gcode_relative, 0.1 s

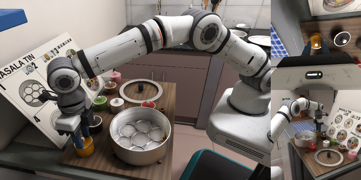R 430 602 66, 0 0 -100, 41 -91 0, 34. Camera 72 793 490, 51 -65 -56, -80 -60 -3

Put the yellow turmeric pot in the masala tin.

G91 G1 X0.0 Y0.0 Z0.0 A0.0 B0.0 C0.0 S25.7
